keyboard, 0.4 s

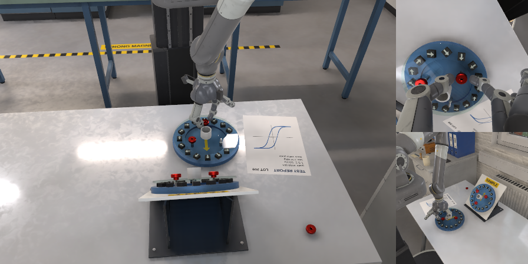R 31 802 918, 0 100 -1, 64 0 77, 33, tips 0 -29 176, 30 124 157, 0 27 178, -30 123 159. Base. Camera 1600, 0 69 73, 100 -1 0

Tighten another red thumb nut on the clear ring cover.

> r1 x5 thumb 0 4 0 middle 0 -4 0
